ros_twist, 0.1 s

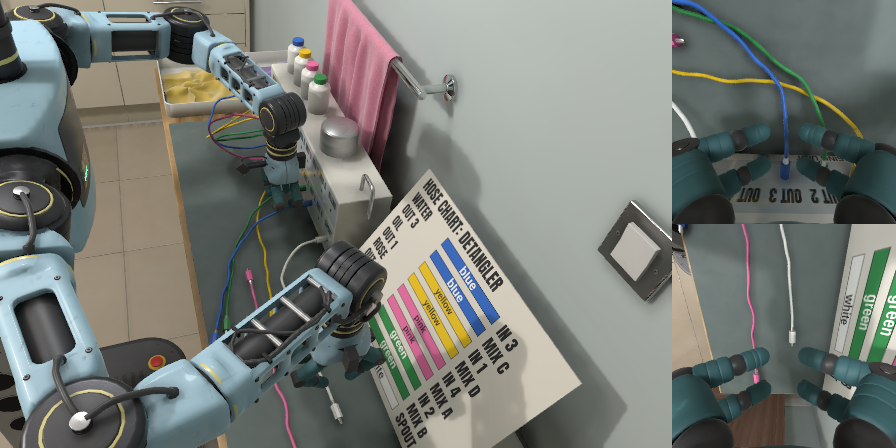R 417 -384 910, 0 0 -100, 100 0 0, 24, tips 19 -20 109, 19 20 109, -19 20 109, -19 -20 109. L 462 52 853, 1 0 -100, 0 100 0, 23, tips 19 20 109, 19 -20 109, -19 -20 110, -19 20 109. Base. Camera 224 -723 1590, 31 65 -69, 93 -34 10

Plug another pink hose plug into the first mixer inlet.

right_twist: {linear: {x: 0.000, y: 0.000, z: 0.000}, angular: {x: 0.00, y: 0.00, z: 0.00}}
right_gripper: {position: 0.024}
right_thumb: {thumb_x: 0.000, thumb_y: 0.000, thumb_z: 0.000}
right_index: {index_x: 0.000, index_y: 0.000, index_z: 0.000}
right_middle: {middle_x: 0.000, middle_y: 0.000, middle_z: 0.000}
right_ring: {ring_x: 0.000, ring_y: 0.000, ring_z: 0.000}
left_twist: {linear: {x: -0.060, y: -0.044, z: 0.015}, angular: {x: 0.00, y: 0.03, z: 0.53}}
left_gripper: {position: 0.023}
left_thumb: {thumb_x: 0.000, thumb_y: 0.000, thumb_z: 0.000}
left_index: {index_x: 0.000, index_y: 0.000, index_z: 0.000}
left_middle: {middle_x: 0.000, middle_y: 0.000, middle_z: 0.000}
left_ring: {ring_x: 0.000, ring_y: 0.000, ring_z: 0.000}
cmd_vel: {linear: {x: 0.000, y: 0.000}, angular: {z: 0.00}}
